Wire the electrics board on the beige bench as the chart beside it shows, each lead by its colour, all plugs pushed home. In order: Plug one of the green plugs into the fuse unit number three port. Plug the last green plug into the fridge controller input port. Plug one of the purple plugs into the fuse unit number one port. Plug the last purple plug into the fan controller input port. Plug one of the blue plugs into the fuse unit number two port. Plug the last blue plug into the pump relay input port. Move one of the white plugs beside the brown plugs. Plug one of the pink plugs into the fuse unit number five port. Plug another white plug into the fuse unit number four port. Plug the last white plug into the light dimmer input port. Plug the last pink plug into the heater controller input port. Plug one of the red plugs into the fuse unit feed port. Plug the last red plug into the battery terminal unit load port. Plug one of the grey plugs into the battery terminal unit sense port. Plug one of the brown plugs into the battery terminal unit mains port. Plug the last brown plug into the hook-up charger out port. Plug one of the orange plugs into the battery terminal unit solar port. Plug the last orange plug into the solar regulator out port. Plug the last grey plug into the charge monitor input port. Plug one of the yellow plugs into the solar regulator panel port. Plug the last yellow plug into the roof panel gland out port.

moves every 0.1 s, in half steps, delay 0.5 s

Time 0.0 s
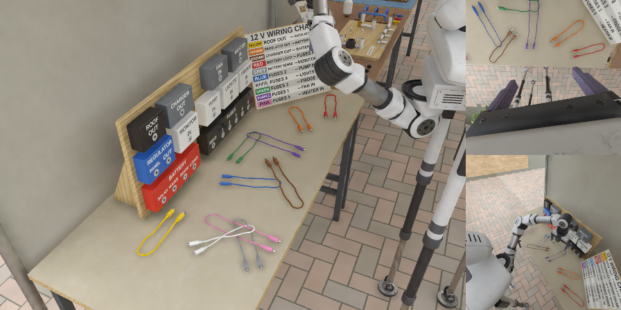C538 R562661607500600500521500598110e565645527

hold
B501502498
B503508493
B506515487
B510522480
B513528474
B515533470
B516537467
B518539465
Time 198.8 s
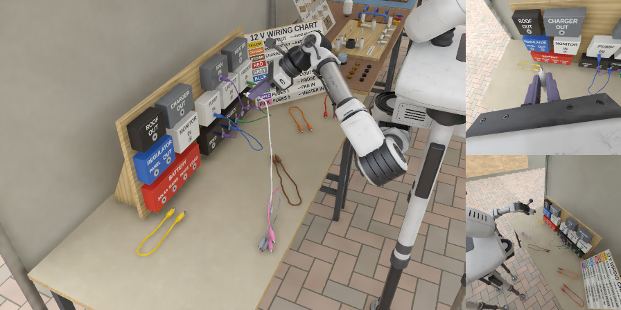C538 R503661517424565506508500600012e579664439

R472484509501504504500
R476488508
R483492508
R491496504
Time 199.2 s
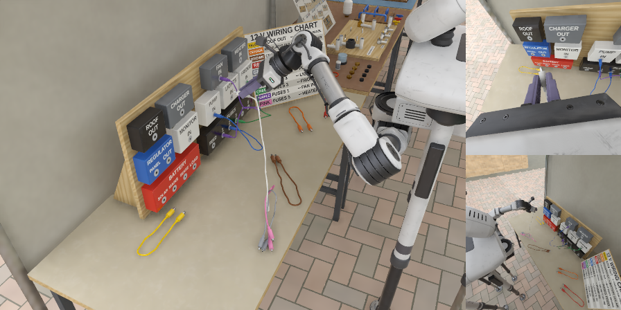C538 R496658517423564508510500599012e576664440

hold
hold
hold
hold
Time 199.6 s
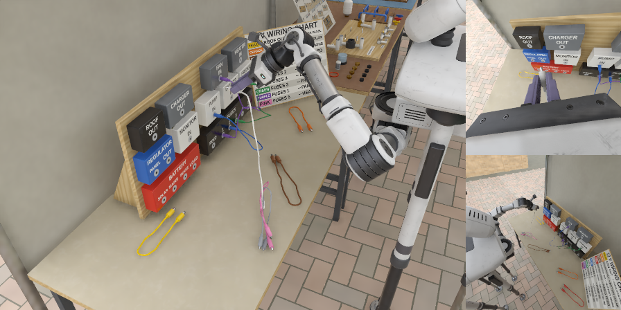C538 R490656519422562509512500599012e572663442

hold
hold
hold
hold
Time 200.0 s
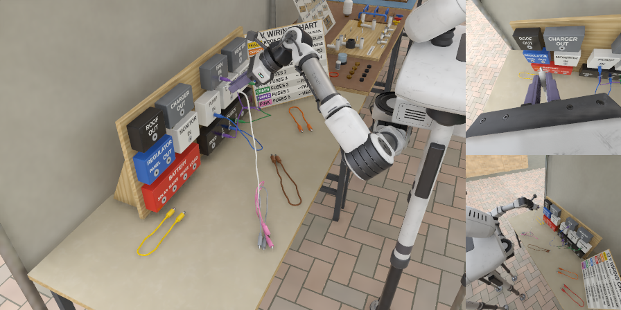C538 R490655519422562509512500599012e572662443

hold
R500498500
hold
hold
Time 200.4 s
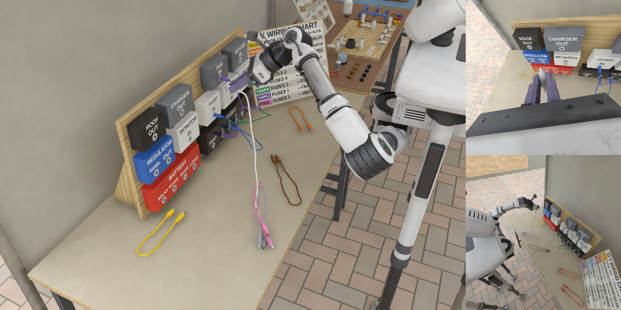C538 R490655519422562509512500599012e572662443

hold
hold
hold
hold
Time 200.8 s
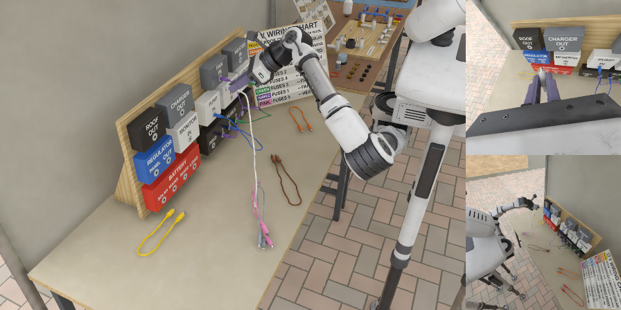C538 R490655519422562509512500599012e572662443

hold
hold
hold
hold
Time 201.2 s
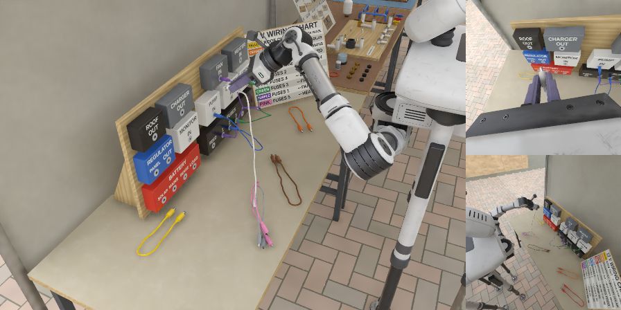C538 R490655519422562509512500599012e572662443

hold
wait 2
Re483520500
Re468536504
Re464538505
